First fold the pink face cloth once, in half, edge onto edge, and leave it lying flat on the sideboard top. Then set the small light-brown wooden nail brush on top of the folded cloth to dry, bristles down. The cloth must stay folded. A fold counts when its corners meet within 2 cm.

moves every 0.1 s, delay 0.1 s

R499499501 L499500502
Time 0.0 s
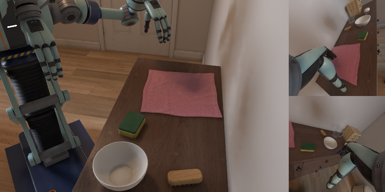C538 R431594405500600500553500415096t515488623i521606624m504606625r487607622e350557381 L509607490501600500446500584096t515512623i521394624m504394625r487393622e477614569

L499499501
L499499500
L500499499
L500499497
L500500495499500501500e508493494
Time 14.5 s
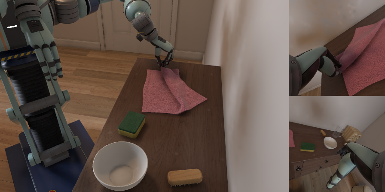C538 R431594405500600500553500415096t515488623i521606624m504606625r487607622e350558381 L521645494498600501401498510000t516464625i524449626m503450625r488453622e474586579

L502499501500500504500t499513499i499482501m500480501r499479501
L504499501500500505500t499517500i500479500m500485500r500478500
L504499501500500505500t500516500i498482498m500486500r501487499
L505500500500500504500t500507500i498492499m500493500r501492499
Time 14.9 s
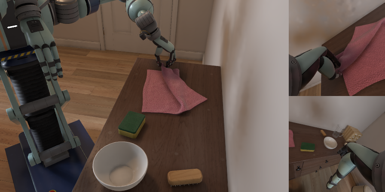C538 R431594405500600500553500415096t515488623i521606624m504606625r487607622e350558381 L522645494492600501401492510026t515474624i523433627m504433626r487433623e475586578

L505500500500500504500
L505501500501500505500r500498500
L505502500501500505500
L505502501500500505500
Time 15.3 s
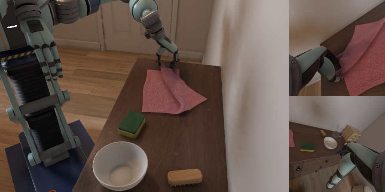C538 R431594405500600500553500415096t515488623i521606624m504606625r487607622e350558381 L524645493485599502402485510041t515481624i521425626m504426626r487425622e477587576

L503502501500500504500
L498501501
L492500502
L487499503
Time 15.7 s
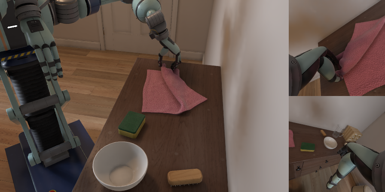C538 R431594405500600500553500415096t515488623i521606624m504606625r487607622e350558381 L525647493480598502403479510041t515481624i521425626m504426626r487425622e478587574

L484499503
L482500504
L480500504
L479500504
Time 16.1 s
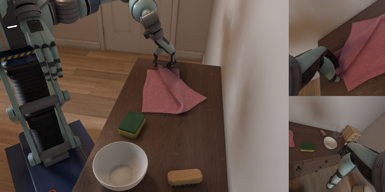C538 R431594405500600500553500415096t515488623i521606624m504606625r487607622e350558381 L519647494480598502403480510041t515481624i521425626m504426626r487425622e476586577

L479499503
L479499504
L479499504
L480499503
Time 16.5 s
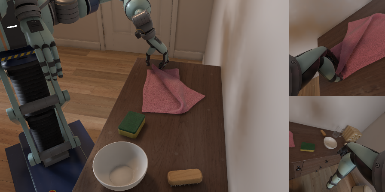C538 R431594405500600500553500415096t515488623i521606624m504606625r487607622e350558381 L510647495480598502403480510041t515481624i521425626m504426626r487425622e473586579

L480497503e505504497
L484491503
L490484502500499500500
L498475498500495499500
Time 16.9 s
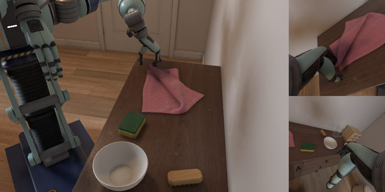C538 R431594405500600500553500415096t515488623i521606624m504606625r487607622e350557381 L502645496480598502403480510041t515481624i521425626m504426626r487425622e471586582

L507467490501489497500
L520470478502485496500
L530479467502483496500
L535488460502482495500
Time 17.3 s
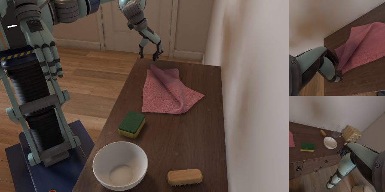C538 R431594405500600500553500415096t515488623i521606624m504606625r487607622e350557381 L506634492483599501401484496041t515481624i521425626m504426626r487425622e478586575

L536494459502481495500
L537497459502481494500
Re500505498 L537498459502481494500e528503430
L536498459501482494500
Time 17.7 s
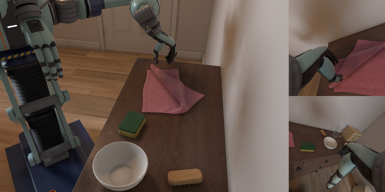C538 R431594405500600500553500415096t515488623i521606624m504606625r487607622e350557381 L521630474490599500405490469041t515481624i521425626m504426626r487425622e493587551

L537497459501482494500
L537500459502481494500
L536504460502482494500
L533512463501484494500
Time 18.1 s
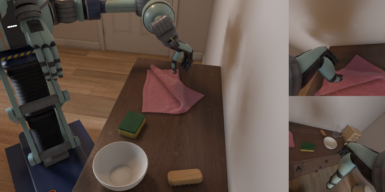C538 R431594405500600500553500415096t515488623i521606624m504606625r487607622e350557381 L538630456497600501417497444041t515481624i521425626m504426626r487425622e500588525

L529519469501487495500
L522523478501493497500e492507449
L514522487500498498500
L507513495
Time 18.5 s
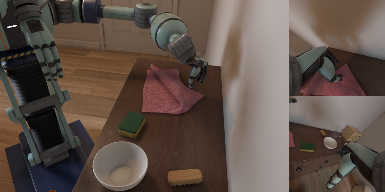C538 R431594405500600500553500415096t515488623i521606624m504606625r487607622e350557381 L550637442501600503429503430041t515481624i521425626m504426626r487425622e499590503

hold
hold
hold
L500504502
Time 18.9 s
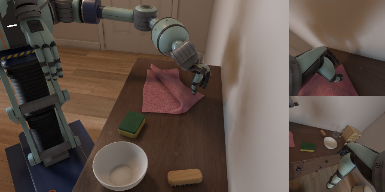C538 R431594405500600500553500415096t515488623i521606624m504606625r487607622e350557381 L552640441502600502429503430041t515481624i521425626m504426626r487425622e499591500

L501512502500498500500
L502519502
L502523502500498499500
L501519502
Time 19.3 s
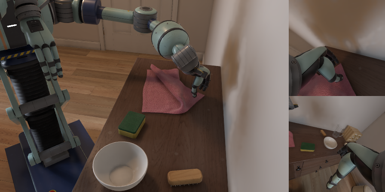C538 R431594405500600500553500415096t515488623i521606624m504606625r487607622e350557381 L553645441502600503430503429041t515481624i521425626m504426626r487425622e498593499

L499511502499499500500
L499504501
L499502502
L498503502
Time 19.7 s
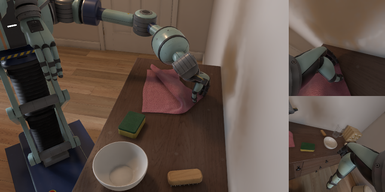C538 R431594405500600500553500415096t515488623i521606624m504606625r487607622e350557381 L554651441503600502431503427041t515481624i521425626m504426626r487425622e498596499

L498503502
L499503502
L499503502
L499503502501500500500m501500500
Lt500499500
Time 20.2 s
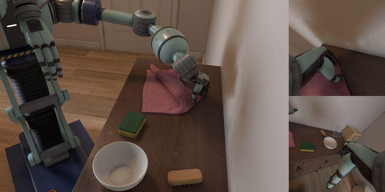C538 R431594405500600500553500415096t515488623i521606624m504606625r487607622e350557381 L554651441503600501431503427041t515481624i521425626m504426625r487425622e498596499

Li500501499
hold
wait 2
L498503501t500497500i500502501m500504500r500504500
Lt500495500i500503501m500505500r500505500
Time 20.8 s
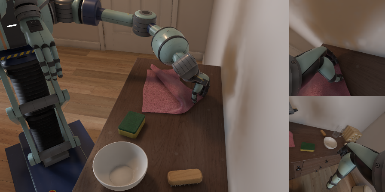C538 R431594405500600500553500415096t515488623i521606624m504606625r487607622e350557381 L554651441503600502431503427040t515481624i521426625m504426625r487425622e498596498

L497503500i500504500m500505500r500505500
Lt500496500i500506500m499505500r500505500
L497503500t500496500i500506500m499505500r500505500
L497503500t500496500i500505500m500505500r500505500
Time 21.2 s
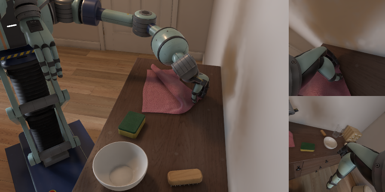C538 R431594405500600500553500415096t515488623i521606624m504606625r487607622e350557381 L553651440503600502431503427031t515478624i521432626m504432625r487432622e498596498

L497503500t500496500i500506500m500505500r500506500
L497503500t500495500i500506500m500505500r500505500
L497503500i500506500m500505500r500506500
L497503500t500495500i500506500m500505500r500506500
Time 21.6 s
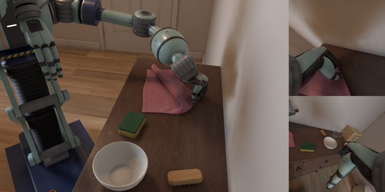C538 R431594405500600500553500415096t515488623i521606624m504606625r487607622e350557381 L553651439503600502431503427020t515474624i521439626m504439625r487439622e498596498

L497503500t500495500i500506500m500505500r500506500
L496503500t500494500i500507500m500505500r500506500
L496504500t500494500i500507499m500505500r500506500
L497503500t500494500i500508499m500505500r500506500
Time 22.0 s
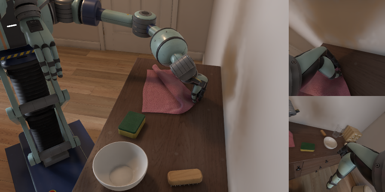C538 R431594405500600500553500415096t515488623i521606624m504606625r487607622e350557381 L552651439503600502431504427008t515468625i521446626m504445625r487446622e498596497

Lt500494500m500505500r500506499
L498503501t500493500m500506500
Lt500495499m500502499
L498504501t501487496i499508497m501504498
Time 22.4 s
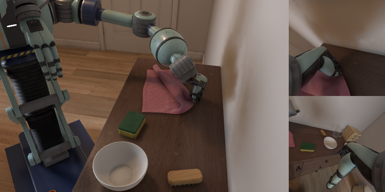C538 R431594405500600500553500415096t515488623i521606624m504606625r487607622e350557381 L552651439503600502431504427003t515466626i521449626m504449626r487453621e497596497

Lt501480493i499513495m501506497
L496496500t502476491i499515494m501508496
L492491498
L487484496500503500500i495512495
L481477493500508500500i496505497
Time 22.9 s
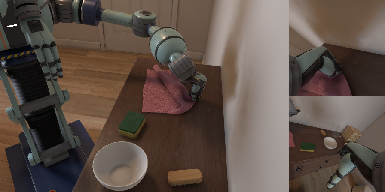C538 R431594405500600500553500415096t515488623i521606624m504606625r487607622e350557381 L550649438503600502431504428000t515462624i523458623m504448626r487453621e498596497

L476474492499513501500
L474477491499516501500i500508496
L474484491500518501500
L473490489500518502500
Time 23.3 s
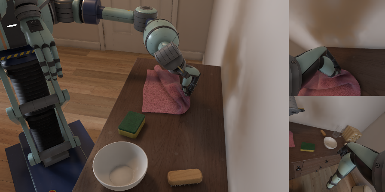C538 R431594405500600500553500415096t515488623i521606624m504606625r487607622e350557381 L540640434503600501418503443000t514462624i520455624m504448626r487453621e499593501

L473496489500518502500
L472501489500518501500e499501496
L471505490500518501500e499502495
L470508489499518502500e499503494
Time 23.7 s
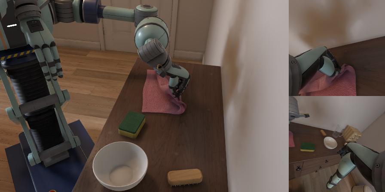C538 R431594405500600500553500415096t515488623i521606624m504606625r487607622e350557381 L529639429502600501406502466000t514462624i521455624m504448626r487453621e499592505

L470512488499517502500
L471512488500516501500
L473511490500512501500
L477509492
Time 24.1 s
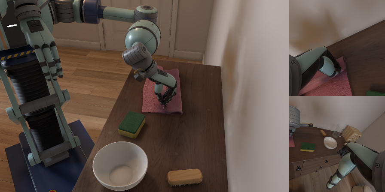C538 R431594405500600500553500415096t515488623i521606624m504606625r487607622e350557381 L517644423500600501401500490000t515462624i521455624m504448626r487453621e499593505

L484505494
hold
hold
hold
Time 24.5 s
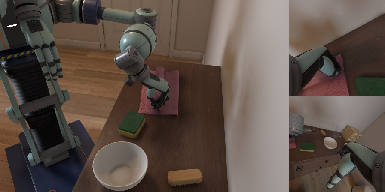C538 R431594405500600500553500415096t515488623i521606624m504606625r487607622e350557381 L511646421500600500400500492000t515462624i521455624m504448626r487453621e499595503

hold
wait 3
Lt502484494i499505498m500505497r500497501
Lt501498498i501492501m500494499r500491501
L500499501t500513500i501479502m500484500r499480502
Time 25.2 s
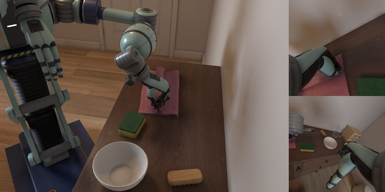C538 R431594405500600500553500415096t515488623i521606624m504606625r487607622e350557381 L512646421500600500400500492000t515461624i521454624m503447626r487451622e499595503

L502499501t501518501i500478502m501487499r500481500
L503499501t500517501i499477500m501485499
L503499501t500508500i498483498m501490498r501492499
L504500500i499487498m501493498
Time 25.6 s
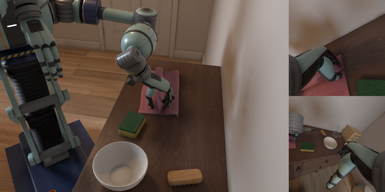C538 R431594405500600500553500415096t515488623i521606624m504606625r487607622e350557381 L513646421499600500400500492035t515478624i521430625m504427626r487431622e499595503

L504501500
L504503501i499495500m501502499
L505504501i499497501m500505500
L504504501i499498501m500506500
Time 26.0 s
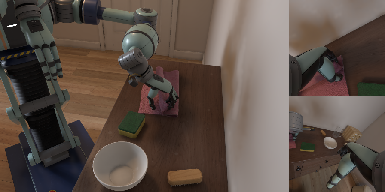C538 R431594405500600500553500415096t515488623i521606624m504606625r487607622e350557381 L515647421500600500400500492043t515479624i521423624m504420624r488427622e499595503

L502503501499500499500i499499501m501508500
L497502501i500500501m501508500
L492500502i500499502m501508500
L487499502500500500500i500499502m501508500
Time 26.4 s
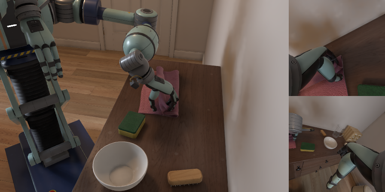C538 R431594405500600500553500415096t515488623i521606624m504606625r487607622e350557381 L515648421500600500400500492039t515479624i521426625m504424625r488427622e499596504

L484499502m501507499
L481500503e498500489
L480500503m501505498
L479499503m501504499
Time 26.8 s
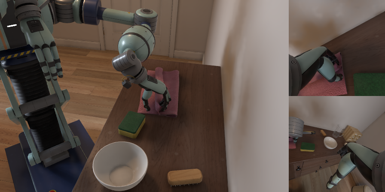C538 R431594405500600500553500415096t515488623i521606624m504606625r487607622e350557381 L509648421500600500400500492036t515479624i521427626m504429625r488427622e499596503

L478499503
L478499503i499500499m500501500
L479499503i500501499m500499500
L479499503m500498500
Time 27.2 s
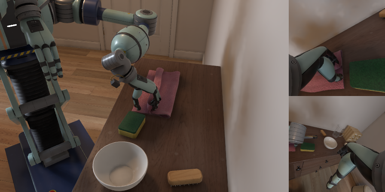C538 R431594405500600500553500415096t515488623i521606624m504606625r487607622e350557381 L500648422500600500400500492036t515479624i520425626m505432624r488427622e498597501

L480497503i500502499m500497500
L484491502m499497501e498495488
L489484502i500502500m499497501e499485489
L496475501e500473491
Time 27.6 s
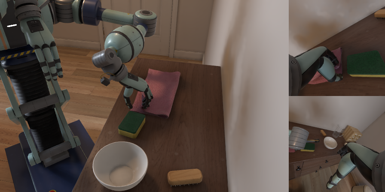C538 R431594405500600500553500415096t515488623i521606624m504606625r487607622e350557381 L493646423500600500400500492036t515479624i521427625m504429625r488427622e498596499

Re500506498 L501469501e499469493
L509466500e499469496
L515467500e498469498
L517473500e498479498
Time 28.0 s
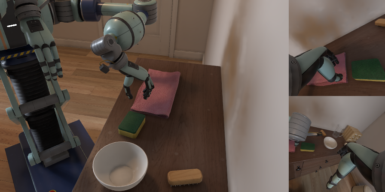C538 R431594405500600500553500415096t515488623i521606624m504606625r487607622e350557381 L495634423500600500400500492036t515479624i521428625m504428625r488427622e498584499

L515482500e498491496
L509490500
hold
hold
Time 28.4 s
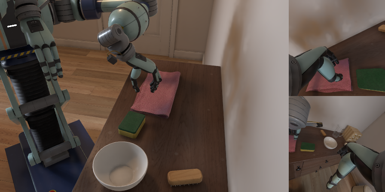C538 R431594405500600500553500415096t515488623i521606624m504606625r487607622e350557381 L500627422500600500400500492036t515479624i521428625m504428625r488427622e498577501

hold
L502499493501505498500t500503500i500496500m500496500r500496500
L504498484502510497500t500507500i500492500m500493500r500492500
L506498476502515495500t500508500i500492500m500492500r500492500
L507498473502517494500
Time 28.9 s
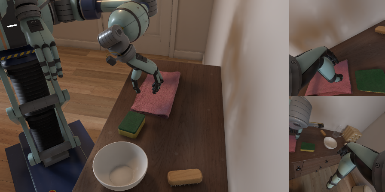C538 R431594405500600500553500415096t515488623i521606624m504606625r487607622e350557381 L501627419502600501400502499043t515482624i521424625m504424625r488423622e498577499

L508498472503518494500
L508498471503518494500i500499500
L508498471502518494500e493498478
L508498471502518494500
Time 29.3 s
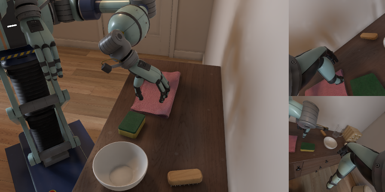C538 R431594405500600500553500415096t515488623i521606624m504606625r487607622e350557381 L505626407511599504404510525054t515488624i521419625m504419625r488419622e496576493

L508497472502519494500
L508498472502519494500
L507498472502518494500
L507498472502518494500
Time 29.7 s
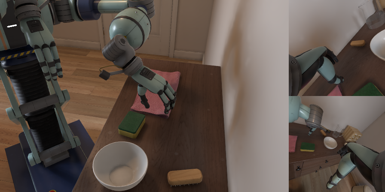C538 R431594405500600500553500415096t515488623i521606624m504606625r487607622e350557381 L509626394521598504415516550054t515488624i521419625m504419625r488419622e495575488

L508498472502518494500
L508498472502518494500e491502478
L508498472502519494500e491504479
L508497472502519494500e490505477
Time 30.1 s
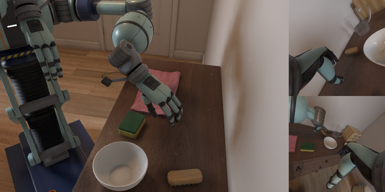C538 R431594405500600500553500415096t515488623i521606624m504606625r487607622e350557381 L513625381530595501432520571054t515488624i521419625m504419625r488419622e493576483

L508499473502518494500
L508498473502518494500
L507500473502519494500
L507502473502519494500
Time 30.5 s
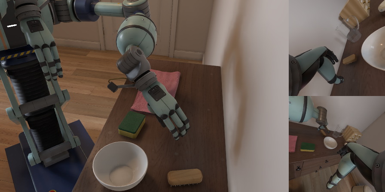C538 R431594405500600500553500415096t515488623i521606624m504606625r487607622e350557381 L518625369538592496456522587054t515488624i521419625m504419625r488419622e490576477

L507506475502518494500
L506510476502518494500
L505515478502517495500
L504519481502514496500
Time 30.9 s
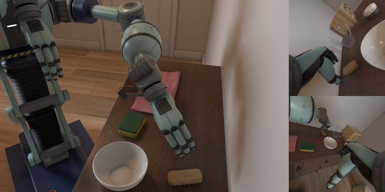C538 R431594405500600500553500415096t515488623i521606624m504606625r487607622e350557381 L521627357544589489482521596054t515488624i521419625m504419625r488419622e486580469

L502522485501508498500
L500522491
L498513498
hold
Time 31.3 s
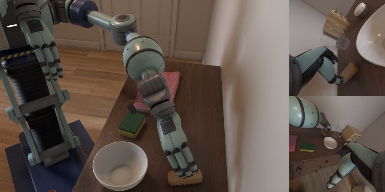C538 R431594405500600500553500415096t515488623i521606624m504606625r487607622e350557381 L524636348545588485496519598054t515488624i521419625m504419625r488419622e479588460

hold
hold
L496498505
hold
